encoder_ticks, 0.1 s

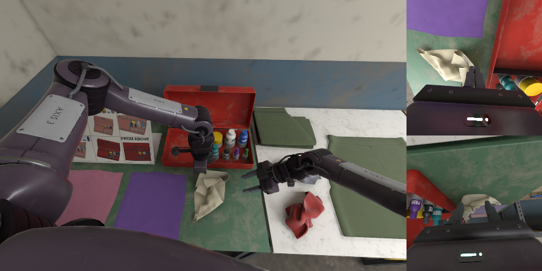R joints 65 36 -103 75 -39 29 26, 457 -55 72, -19 68 -71, -96 -26 0, 50. L joints 87 28 -120 93 -59 -5 79, 453 133 95, 0 0 -100, 97 25 0, 2. Torso joints 854. Base. Head 17 52. Camera 129 22 759, 59 18 -79, 30 -96 0
2789,2452,874,2899,1600,2378,2339,50,3034,2372,685,3111,1381,1992,2948,2,854,0,0,2048,2243,2636

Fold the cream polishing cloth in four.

2789,2452,874,2899,1600,2378,2339,60,3035,2372,688,3115,1377,1991,2957,0,854,0,0,2048,2244,2636
